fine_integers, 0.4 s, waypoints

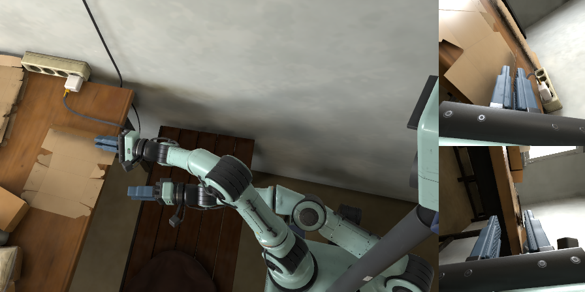R 7 644 -1, -19 98 0, 0 0 100, 38. L 138 788 25, 1 100 -7, 69 5 73, 10. Camera -197 318 1103, 34 9 -93, 21 -98 -2
722,64414,-119,2000,-21181,-21249,3783,13817,78769,2472,-7426,-18522,-17250,979

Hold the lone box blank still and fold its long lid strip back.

1367,61081,-25,1995,-21183,-21245,3783,13374,77117,3577,-7437,-18596,-17204,1924
